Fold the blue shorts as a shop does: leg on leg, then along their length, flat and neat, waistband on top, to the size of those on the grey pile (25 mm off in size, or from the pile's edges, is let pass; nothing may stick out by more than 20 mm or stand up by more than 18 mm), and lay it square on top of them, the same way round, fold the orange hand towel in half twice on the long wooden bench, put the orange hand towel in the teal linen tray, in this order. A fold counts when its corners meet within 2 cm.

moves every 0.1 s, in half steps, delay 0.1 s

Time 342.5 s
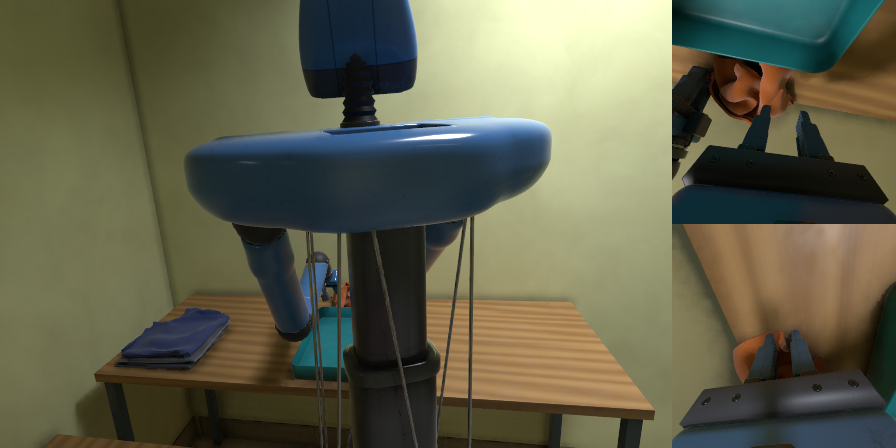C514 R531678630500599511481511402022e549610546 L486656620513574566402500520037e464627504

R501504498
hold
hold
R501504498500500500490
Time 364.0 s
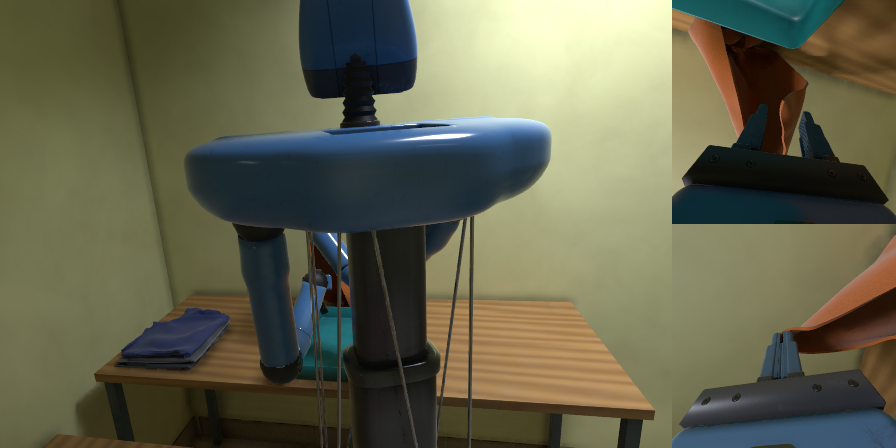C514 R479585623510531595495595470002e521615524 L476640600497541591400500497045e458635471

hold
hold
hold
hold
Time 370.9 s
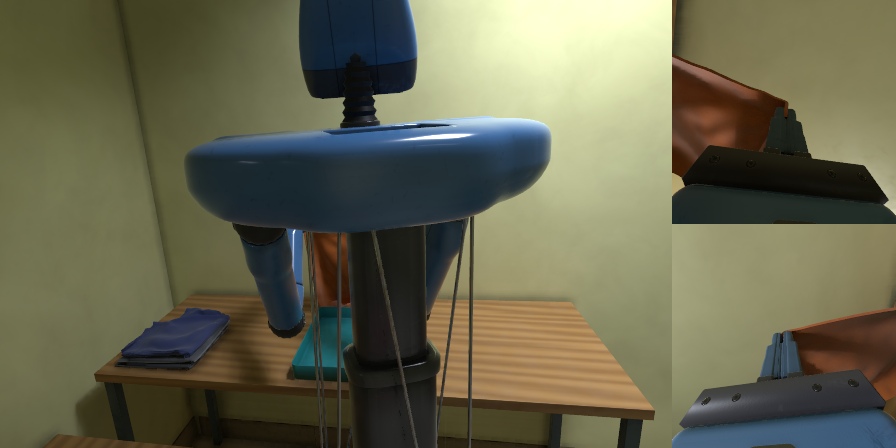C514 R531578612518525595494597475002e545628515 L468585621512525596478406527003e459625507

R513494487 L517472501504516524500
R510496490 L514476501505512519500
R508496493 L511484499503508515500
R505498497501500498500 L508490499503506510500
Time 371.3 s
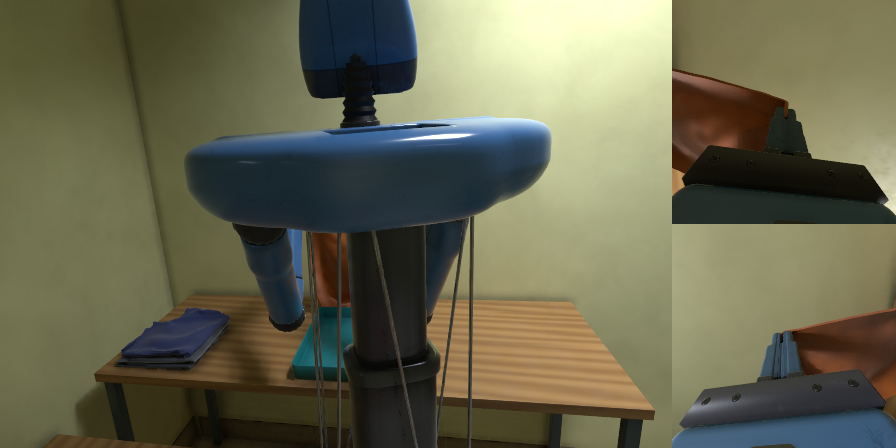C514 R534577609519525595494597476002e546629514 L471578622518524595499403525003e459623511

R501498498
hold
L500498500
hold
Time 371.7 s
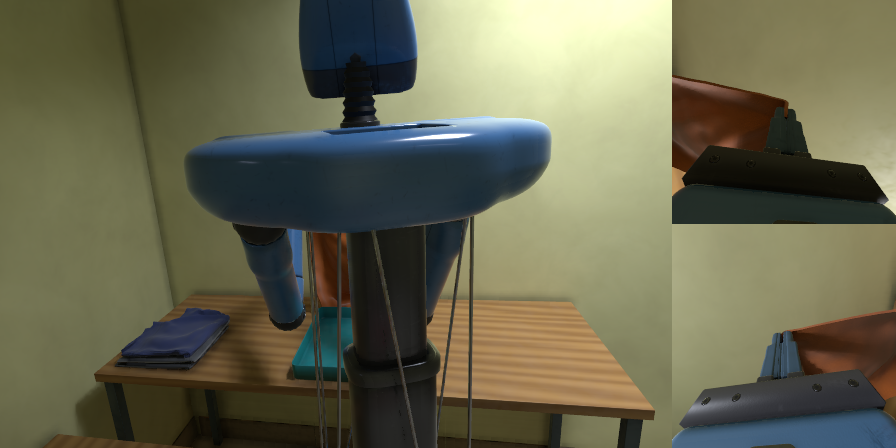C514 R535577609519524595494597476002e546629514 L472577622519524595503403524003e459623512

hold
hold
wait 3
R500494500 L500494497
R500484500e500486500 L500484497e500486500
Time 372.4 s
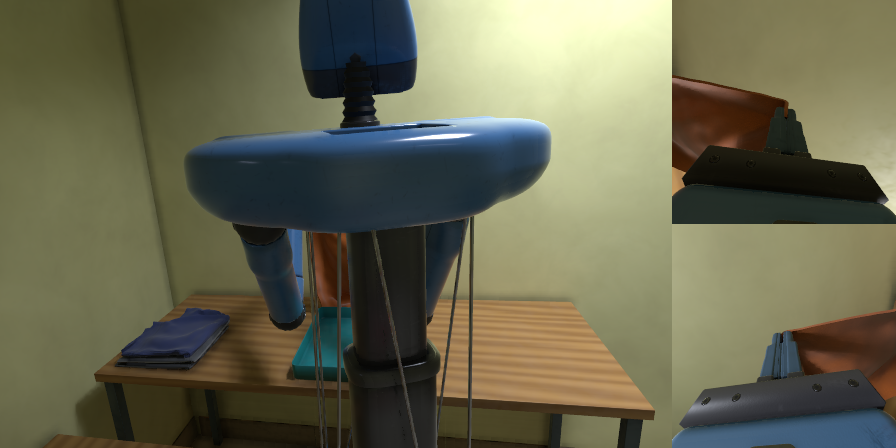C514 R535577609519524595494597476002e546629514 L472577622519524595503403524003e459622512

R501474498e502472497 L500472500e500472500
R501464498e502462497 L500464500e500462500
R500454497e498458503 L501456498e500458503
R500448497e495454509 L501448498e499454507
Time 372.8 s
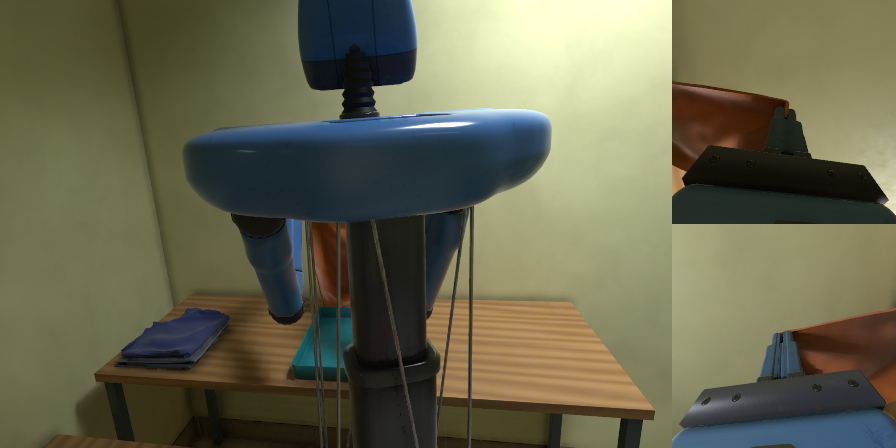C514 R535572609519524595494597476002e546623514 L472572622519524595503403524003e459617513

R500454500e496458505 L500452500e499456504
R500460500e500460500 L500460500e500460500
R500460500e500460500 L498460499e500460500
R501458498e499460502 L500458497e500460500
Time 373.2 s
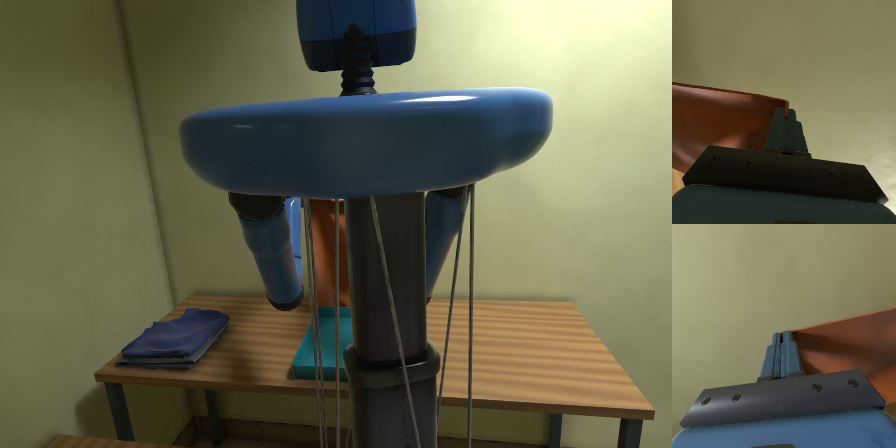C514 R535561609519525595494597476002e546614515 L472561622519524595503403524003e459608513

R501460498e500460500 L501460498e500460500
R500460500e500460500 L500460500e500460500
R500462500e501460498 L500462500e500460497
R500458500e500458500 L500458500e500458500
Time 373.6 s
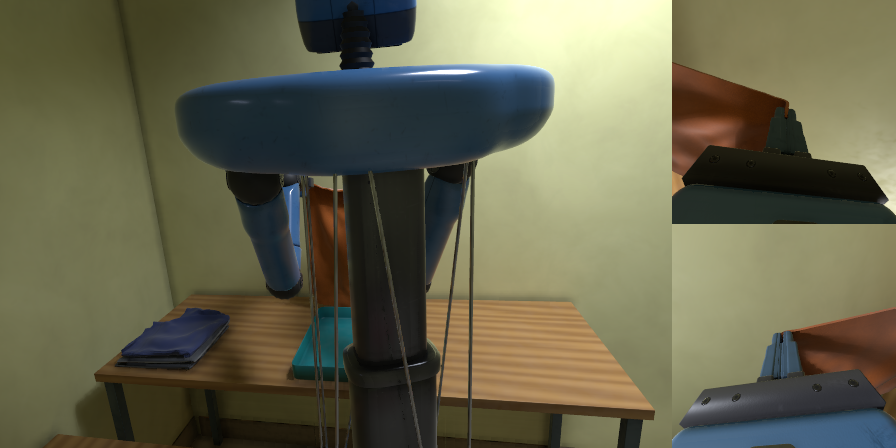C514 R535553609519524595494597476002e546605515 L472552622519524595503403524003e459599513

R500458500e500458500 L501458498e500458500
R500460497e501460498 L501460498e500460500
R500460497e501462498 L500462500e500460500
R501460498e500460500 L498462499e500460500
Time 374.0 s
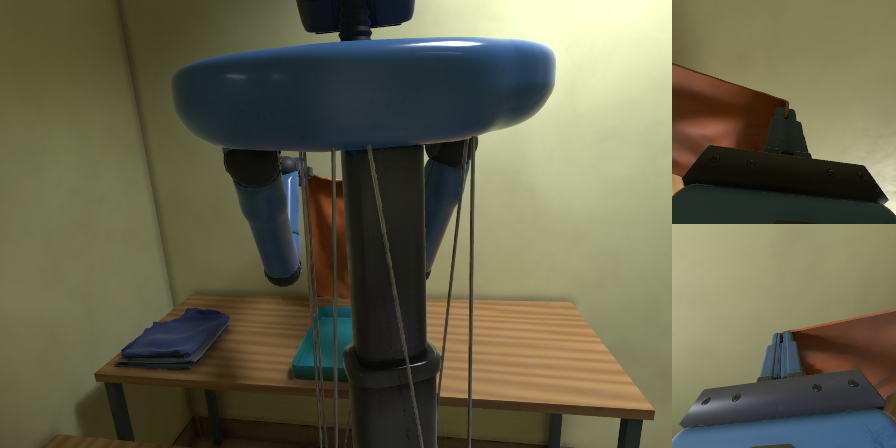C514 R535544609519525595494597476002e546596515 L472543622519524595503403524003e459590513

R500460500e500460500 L498460499e500460500
R500462500e501460498 L501460498e500460500
R500466500e503462492 L501466498e501462496
R501478498e506472489 L501478498e499472492
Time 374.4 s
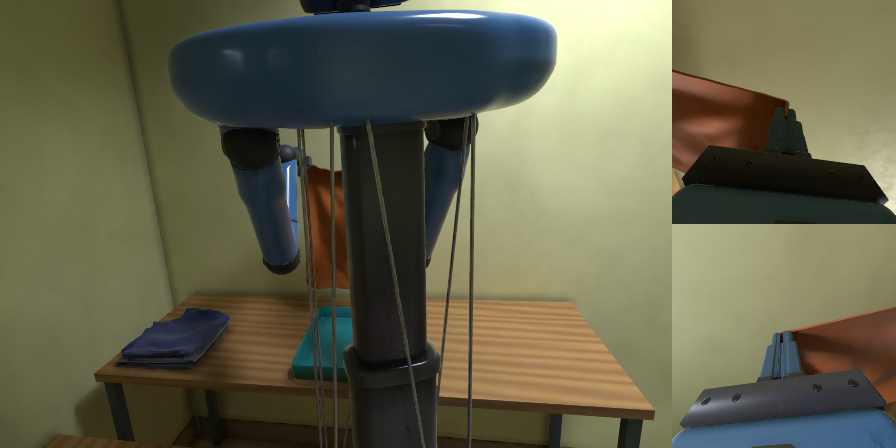C514 R535535609519524595494597476002e546587515 L472535622519524595503403524003e459581513

R501490498
hold
hold
L499496502
